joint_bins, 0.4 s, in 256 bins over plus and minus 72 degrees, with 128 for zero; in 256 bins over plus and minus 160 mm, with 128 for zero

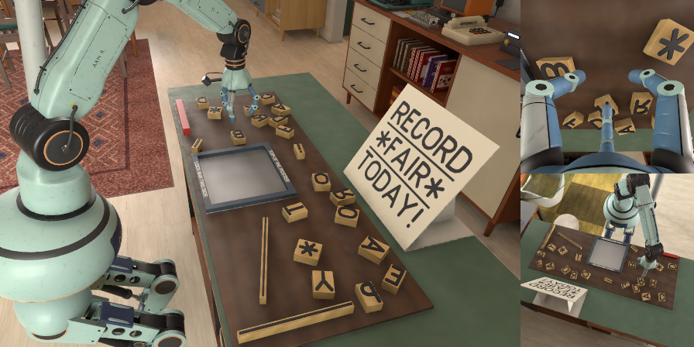R joints -32 26 93 -8 52 -22, 431 276 861, 1 0 -100, 51 86 1, 71, tips 0 -44 146, 38 22 147, -38 22 147. Torso joints 165. Base. Camera 192 -799 1435, 23 77 -60, 96 -28 0

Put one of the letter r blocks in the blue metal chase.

133 130 121 140 132 117 128 128 128 128 128 128 128 128 128 128 128 128 128 128
